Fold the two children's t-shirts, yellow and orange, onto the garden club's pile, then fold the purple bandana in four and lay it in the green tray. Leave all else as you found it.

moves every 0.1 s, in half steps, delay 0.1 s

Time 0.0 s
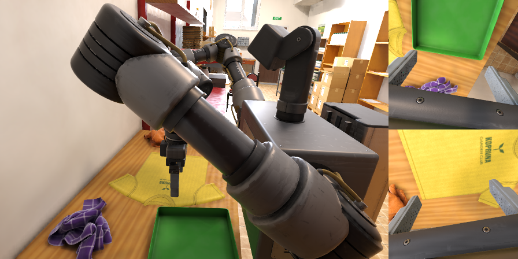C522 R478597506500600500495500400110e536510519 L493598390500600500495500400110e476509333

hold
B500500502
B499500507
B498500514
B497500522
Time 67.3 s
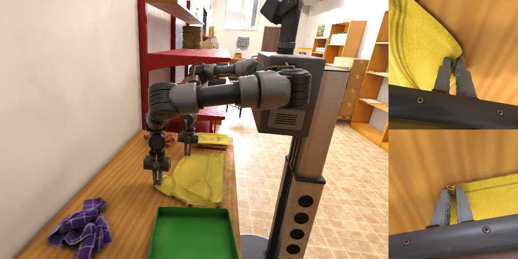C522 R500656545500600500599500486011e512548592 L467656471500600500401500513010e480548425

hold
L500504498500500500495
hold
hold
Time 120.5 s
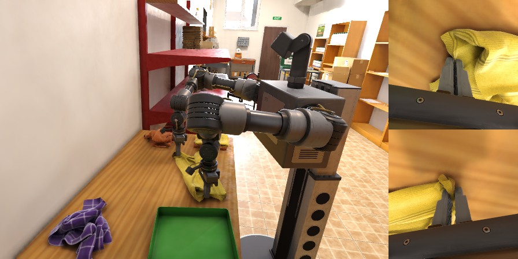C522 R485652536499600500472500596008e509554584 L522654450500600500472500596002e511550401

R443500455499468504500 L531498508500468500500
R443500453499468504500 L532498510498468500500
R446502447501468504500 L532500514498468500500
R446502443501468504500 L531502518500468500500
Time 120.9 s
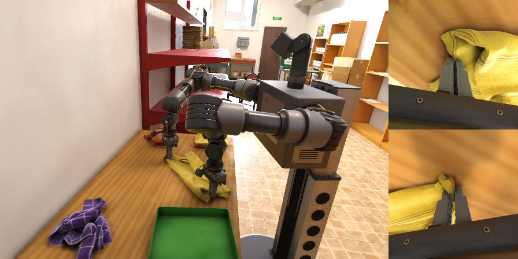C522 R473653527497600498452500588007e505553573 L528654452500600500452500588002e510551404

R452502442501468504500 L529502518500468500500e496502531
R456500444499468506500 L529500520500468498500e499500536
R462498443499468506500 L527500522500466498500e499500536
R463498441499466506500 L528500526500466500500
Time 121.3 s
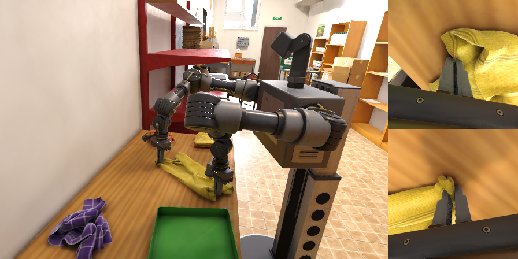C522 R463653516495600498434498575007e502554559 L533654455500600500434500575002e510552411

R467498436499466508500 L528498526500466500500
R471502435499466508500 L526500527500468500500
R476500433499468508500 L524498529500468500500
R480500430501468508500 L525498531500466500500
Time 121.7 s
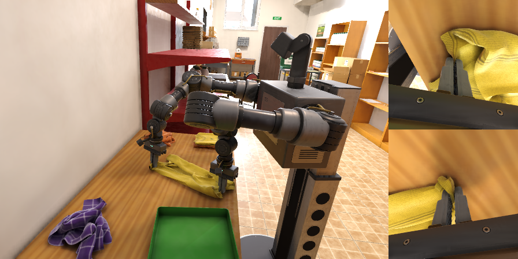C522 R457653504491600495419496558007e501555547 L539654460500600500419500558002e509552418

R486500427501466508500 L523500531500466500500
R490500427501466508500 L519502532500466500500
R490500429499468508500 L515502534500466500500
R490500429499468510500e507512447 L513500535500466500500
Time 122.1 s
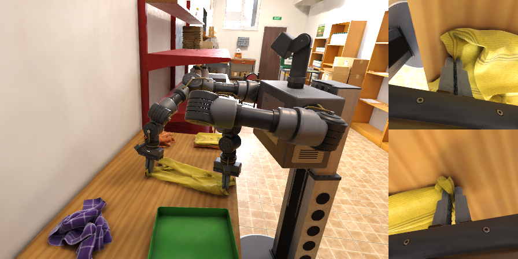C522 R454653490488599494408491538007e501556534 L543654467500600500408500538002e510553427

R494500428501468510500e507516449 L511500535500468500500
R498500428501468510500e509512448 L506500531502468500500
R503500435501472510500 L506502527502472500500
R504498445501476508500 L503500522500476500500
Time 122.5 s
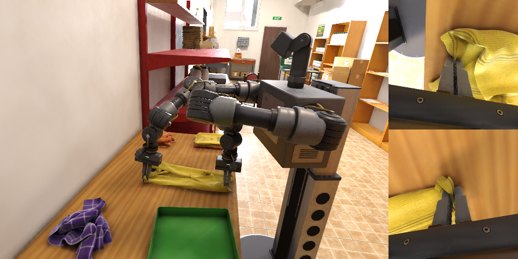C522 R453653476484598491403486517007e503558523 L545655473500600500401500517002e511554434

R506498459501482506500e507508475 L502500518500482500500
R504498473501488504500e504510485 L502498514500488500500
R502500488 L503500508500494500500
hold
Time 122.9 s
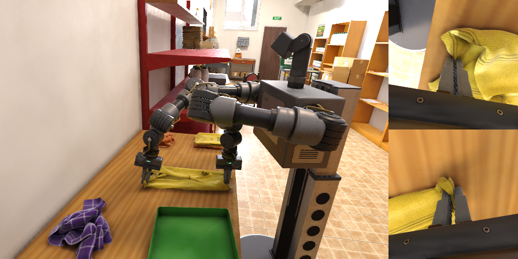C522 R453652467481598489402481504007e504559518 L545655477500600500400500503002e512554437

hold
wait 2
R500500500500500500521
hold
hold
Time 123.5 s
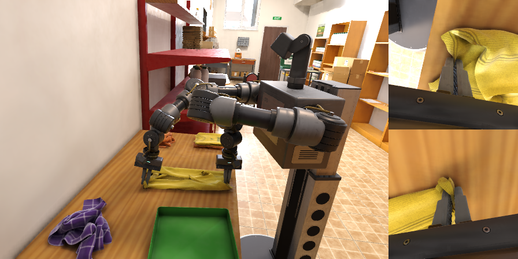C522 R454653467481598489402481504007e505560517 L546655477500600500400500502002e512555437

hold
hold
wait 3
R500494500
R500480502502500498500
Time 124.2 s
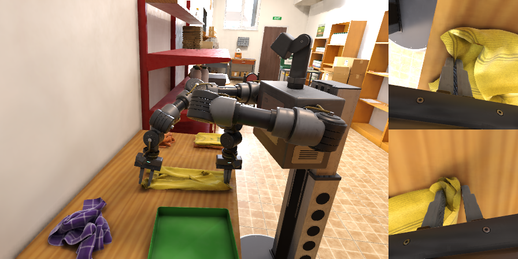C522 R454653467481598489402481504028e505560517 L546655477500600500400500503002e512555437

R501460506503502494500
R502438514507504489500
R503434522508512485500
R502446532506524483500
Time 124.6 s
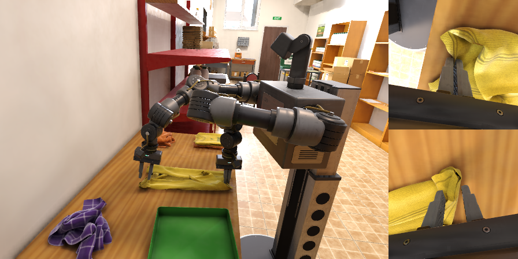C522 R454644468485599492401486505028e505555516 L546655477500600500400500503002e512555437

R503464536504534485507
R502474540502538488500
R502482540503540490512
R502484540503540492500
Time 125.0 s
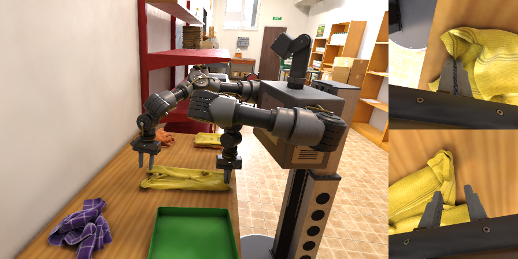C522 R454637475494600497404495527040e506551515 L546655477500600500400500503002e512555437

R501490538503538494500
R501492538501538494500
R503494538501540494500
R504494540501540496500
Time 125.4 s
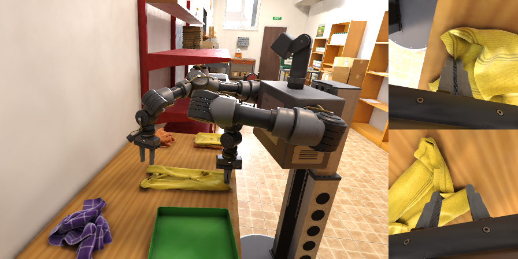C522 R454635483498600499414499551040e505551519 L546655477500600500400500503002e512555437

R503496538502540498500
R503498538502540498500
R503500538500540500500e492492544
R503500538500540500500e494486545
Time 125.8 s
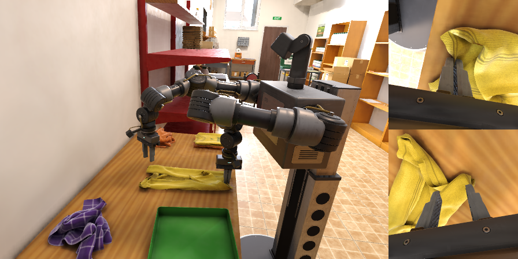C522 R455634490500600500431500573040e503551525 L546655477500600500400500503002e512555437

R503498538500540500500e496484545
R505500538500540500500e496492541
R503498538500540500500
R503500538500540500500
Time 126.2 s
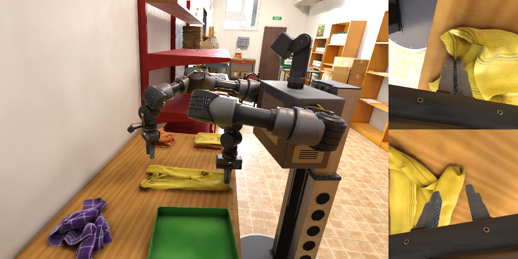C522 R455634498499600500454499589040e502548534 L546655477500600500400500503002e512555437

R503502536500540500500e499494538 L500500500
R505502536500540500500e501490536
R504502532500536500500
R504504526500532500500
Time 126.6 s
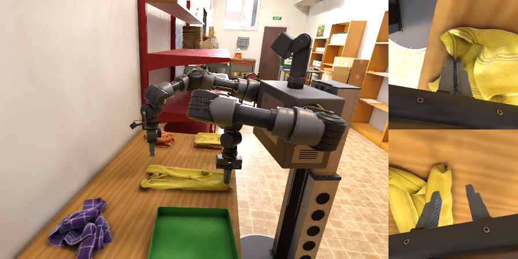C522 R456634505499600500480500598040e502548542 L546655477500600500400500503002e512555437

R503504520500526500500
R502504514500520500500
R501502508500512500500
hold
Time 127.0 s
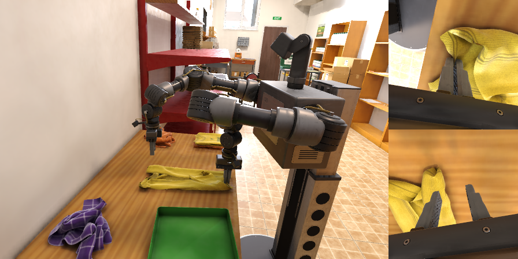C522 R456635509499600500496500600040e502548547 L546655477500600500400500503002e512554437

hold
Re502490500
hold
hold
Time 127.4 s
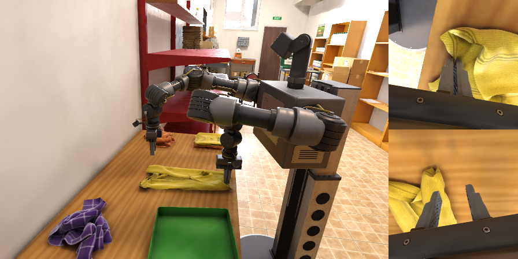C522 R457635509499600500497500600040e502548547 L546655477500600500400500502002e512554437

hold
R507500491498500500500
R515500480498502500507
R529500460496504501500
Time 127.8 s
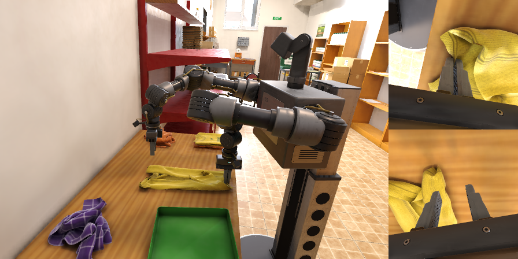C522 R457635508499600500497500600040e502547547 L546655477500600500400500503002e512554437

R538500442494506503515
R547502429495506505500
R548504427495506507500
R548510423495504507500
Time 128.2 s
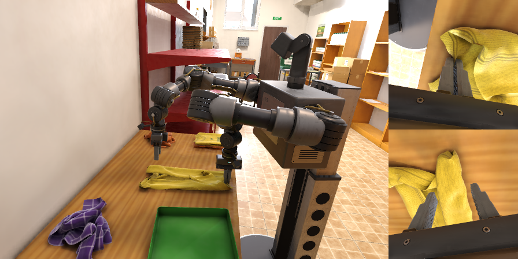C522 R465636497497600497501503600055e502548546 L546655477500600500400500503002e512554437

R544516423495504509500
R538528424498504512500
R532538429500502514500
R520554441502502518500
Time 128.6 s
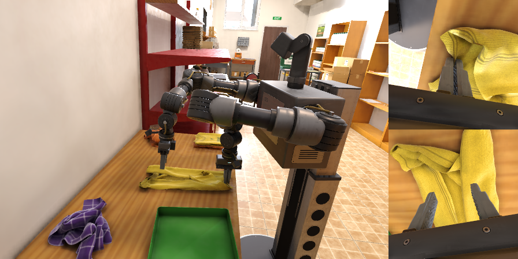C522 R473640482490599495504506600055e501551540 L546655477500600500400500502002e512554437

R508566458504500518500
R489564477506500513500
R473548492507500509500
R468526500
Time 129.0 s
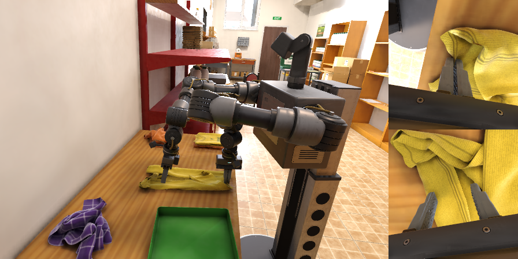C522 R473651475480598498504503600055e502559530 L546655477500600500400500503002e512554437

R468510500503500506500
R464502501501500506500
R458502502501500508500
R454502504501500508500
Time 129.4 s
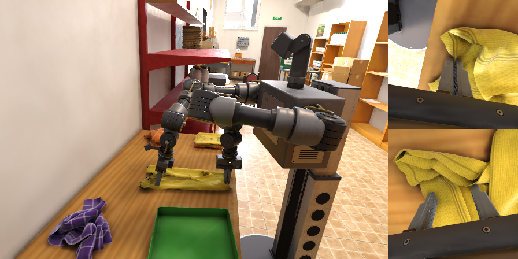C522 R466654475477597500504501600055e502561526 L546655477500600500400500503002e512554437

R452502505501500508500
R450498503501500508500
R450496503501500510500
R452498503501500510500
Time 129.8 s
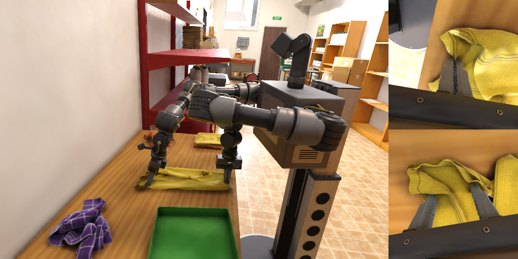C522 R457654475472596501504500600055e503562524 L546655477500600500400500503002e512554437

R452500503501500510500
R452502501499500510500
R452500503499500510500
R454500502499500510500
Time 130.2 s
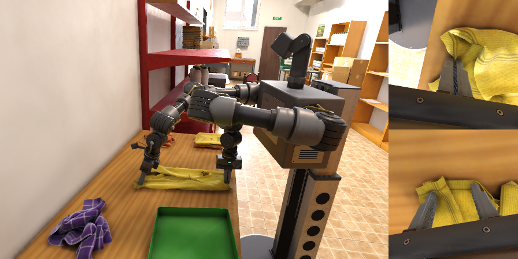C522 R447654476466594502504500600055e503564521 L546655477500600500400500503002e512554437

R454500500499500510500
R454500500500500512500
R452498503500500512500
R460498504499500510500
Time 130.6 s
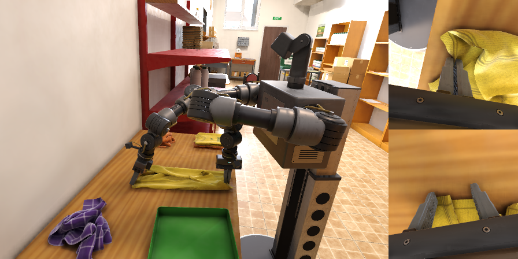C522 R438654476459591501504500600055e504567518 L546655477500600500400500503002e512554437

R472498504501500506500
R484490502501500504500
R492476503
R496454513
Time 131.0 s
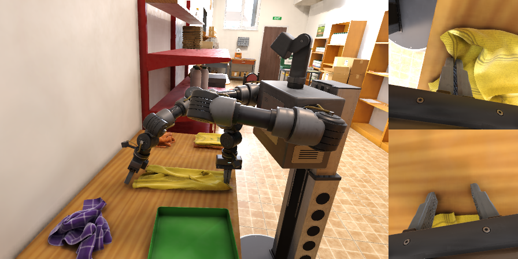C522 R433653477456590501504500600055e505569515 L546655477500600500400500503002e512554437

R500440526500500498500
R510438545501500494500
R524448557500500486500
R535458566499500480500
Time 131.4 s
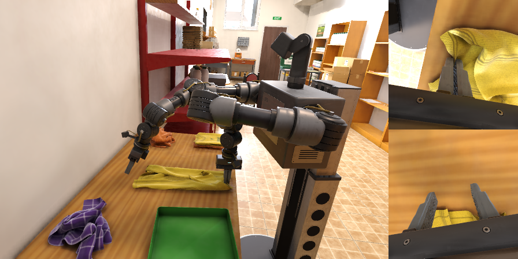C522 R434642483458591502504500600055e503560522 L546655477500600500400500503002e512554437

R542468569501502476500
R546476572501502476500
R548484572500500474500
R548492566501500476500
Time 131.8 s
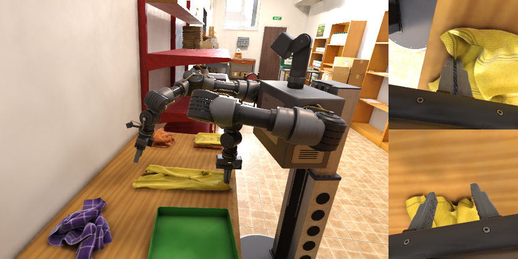C522 R442636496471596502504500600055e502552535 L546655477500600500400500503002e512554437

R542496557501500478500
R532498540502500484500
R522498527500500488500
R512500514
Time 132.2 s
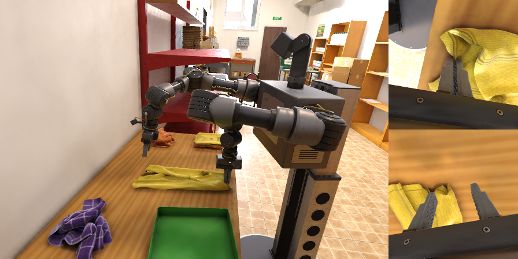C522 R449635506484599502504498600055e502550545 L546655477500600500400500503002e512554437

hold
hold
hold
R514500498500500498500
R527500494499500496486
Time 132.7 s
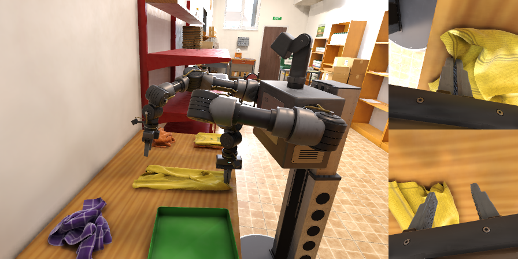C522 R450635507486599502504499600055e502549547 L546655477500600500400500503002e512554437

R549500489499500494500e502488514
R566502483499500494473e504478514
R578508477499500494500e504482512
R583514472e503490510
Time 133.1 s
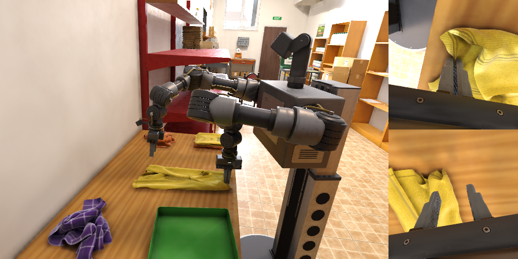C522 R458635505489599502504499600035e502547550 L546655477500600500400500503002e512554437

R586520466499500496500e501502504
R584522464e497512494
R579528461500500500500
R571536460501500504500 L500500500
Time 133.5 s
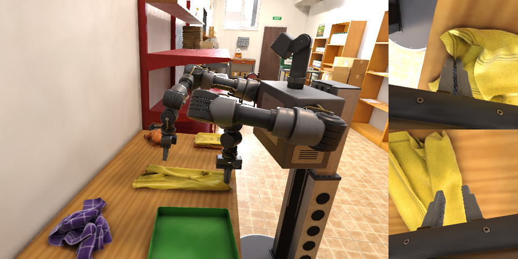C522 R475639499490600501504499600028e502547550 L546655477500600500400500503002e512554437

R553550462501500508500
R530560468501500510500
R497558480501500510500
R475544493501500508500
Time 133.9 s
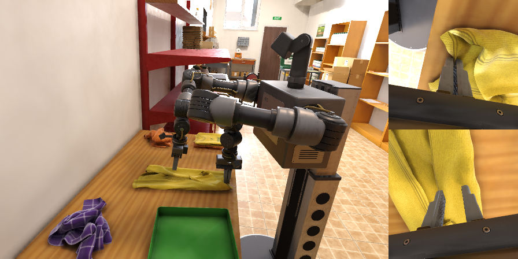C522 R485648492486599502504498600028e501553545 L546655477500600500400500503002e512554437

R464524501501500506500
R464508503
R462500501501500504500
R456500502501500506500
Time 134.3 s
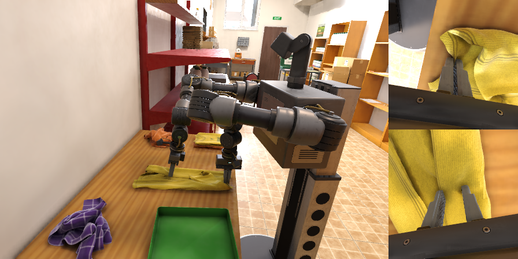C522 R480654491482598503504498600028e501558542 L546655477500600500400500503002e512554437

R452500505501500506500
R449500507501500506500
R448500505501500508500
R448500505501500508500
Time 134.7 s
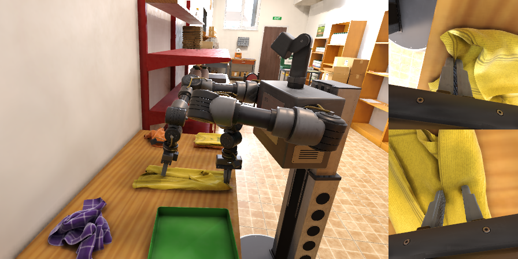C522 R470654492479598504505497600028e501558541 L546655477500600500400500503002e512554437

R448498505501500508500
R450498507501500508500e501498490
R450500505501500508500e501500490
R450500505501500510500e501504490
